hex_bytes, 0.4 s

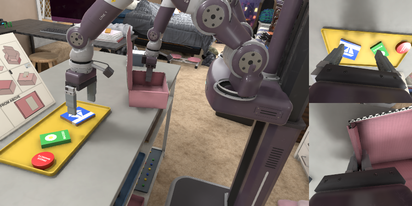R 10 440 1080, -7 100 0, 3 0 -100, 13. L -205 382 661, -4 100 1, -35 -1 -94, 94. Base. Camera 1283, 5 47 88, 100 -10 0

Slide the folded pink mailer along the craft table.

6D682E80781F7F0982FFF6916A991380E85C95B00F800800800
